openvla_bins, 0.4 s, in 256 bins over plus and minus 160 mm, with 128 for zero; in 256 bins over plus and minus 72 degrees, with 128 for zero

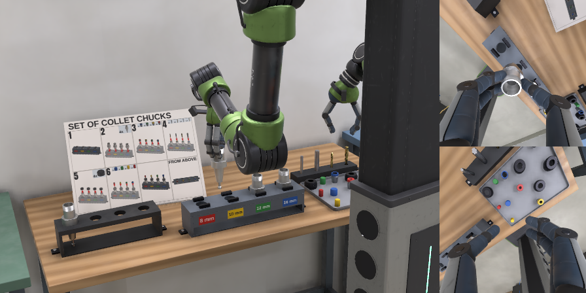R 381 -56 1953, 3 94 35, 98 3 -18, 43, tips 0 -31 146, 12 29 147, -12 29 147. L -4 13 1807, 2 95 32, 37 -30 88, 22, tips 0 20 144, 12 -19 147, -12 -20 147. Base. Camera 1690, -3 -94 -35

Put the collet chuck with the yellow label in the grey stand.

128 128 128 128 128 128 87 128 128 128 128 128 128 128 128 128 138 164 144 128 128 128 15 128 128 128 128 128 128 128 128 128 128 128 128
